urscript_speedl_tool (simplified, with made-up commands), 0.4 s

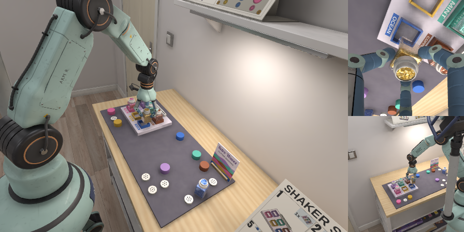R -82 565 762, 0 100 -1, 85 0 52, 43, tips 0 -27 146, 26 14 146, -28 15 146. Base. Camera 685, 6 60 80, 99 -10 0

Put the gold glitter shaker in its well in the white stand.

speedl(in_tool([0.199, -0.020, 0.011, -0.02, -0.01, -0.03]), a=5)
rq_move(205)
set_thumb([0.000, 0.000, 0.000])
set_index([0.000, 0.000, 0.000])
set_middle([0.000, 0.000, 0.000])
set_base([0.000, 0.000, 0.000])
